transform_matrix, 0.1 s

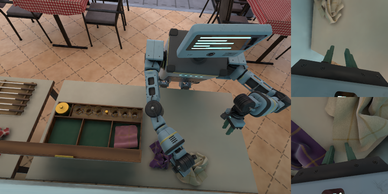R 666 -59 13, 3 1 -100, 74 67 3, 34. L 468 199 199, 35 0 -94, -93 -9 -34, 34. Base. Camera 772 -301 1022, -50 3 -86, -6 100 6
right matrix: -0.673 0.739 0.032 0.666 0.739 0.673 0.012 -0.059 -0.012 0.032 -0.999 0.013; gripper: 0.034
left matrix: 0.088 -0.934 0.345 0.468 -0.996 -0.093 0.003 0.199 0.029 -0.344 -0.938 0.199; gripper: 0.034
base: 0.000 0.000 0.000

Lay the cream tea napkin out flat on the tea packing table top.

right matrix: -0.673 0.738 0.041 0.667 0.739 0.673 0.021 -0.058 -0.012 0.044 -0.999 0.010; gripper: 0.029
left matrix: 0.088 -0.935 0.345 0.468 -0.996 -0.093 0.003 0.199 0.029 -0.343 -0.939 0.199
